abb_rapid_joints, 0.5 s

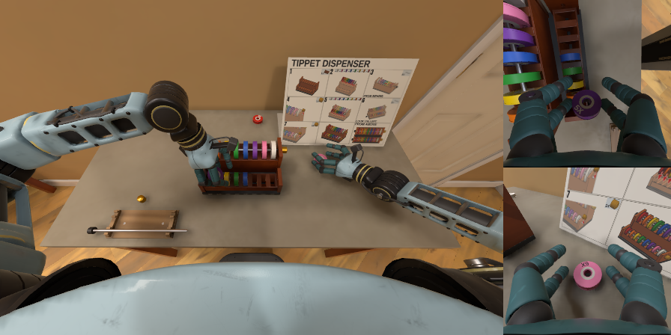R joints -6 79 -31 114 -129 -6 -79, 490 -263 37, 76 53 -37, 56 -83 -1, 58, tips 19 -37 131, 19 37 131, -19 37 131, -19 -37 132. L joints 82 51 -81 128 95 -81 69, 352 85 135, -6 -27 -96, -99 12 3, 39, tips 19 28 131, 19 -28 131, -19 -29 132, -19 28 132. Torso joints 704. Base. Head 0 58. Camera 122 0 539, 53 0 -85, 0 -100 0
T_ROB_R: MoveAbsJ [-6.0,79.0,-31.1,113.8,-129.0,-6.1,-78.6], vmax, fine, tool0;
T_ROB_R: g_MoveTo 57.7;
T_ROB_R: Set_thumb [18.5,-37.0,131.2];
T_ROB_R: Set_index [18.6,36.9,131.2];
T_ROB_R: Set_middle [-18.6,37.1,131.0];
T_ROB_R: Set_ring [-18.6,-37.0,131.5];
T_ROB_L: MoveAbsJ [81.9,51.2,-80.7,127.9,94.7,-80.9,69.2], vmax, fine, tool0;
T_ROB_L: g_MoveTo 39.5;
T_ROB_L: Set_thumb [18.6,27.9,130.9];
T_ROB_L: Set_index [18.6,-27.7,131.1];
T_ROB_L: Set_middle [-18.6,-28.9,131.6];
T_ROB_L: Set_ring [-18.6,27.9,131.6];
Set_torso [704.0];
Set_base [0.0,0.0,0.0];
Set_head [0.1,58.1];

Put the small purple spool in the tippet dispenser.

T_ROB_R: MoveAbsJ [-6.0,79.1,-31.2,113.9,-129.0,-6.3,-78.5], vmax, fine, tool0;
T_ROB_R: g_MoveTo 57.8;
T_ROB_R: Set_thumb [18.5,-36.6,131.2];
T_ROB_R: Set_index [18.6,37.5,131.2];
T_ROB_R: Set_middle [-18.6,36.6,131.7];
T_ROB_R: Set_ring [-18.6,-37.3,131.5];
T_ROB_L: MoveAbsJ [88.8,19.0,-89.5,114.5,82.2,-93.9,96.3], vmax, fine, tool0;
T_ROB_L: g_MoveTo 39.9;
T_ROB_L: Set_thumb [18.6,28.4,131.1];
T_ROB_L: Set_index [18.6,-28.0,131.1];
T_ROB_L: Set_middle [-18.6,-23.0,130.6];
T_ROB_L: Set_ring [-18.6,23.0,130.5];
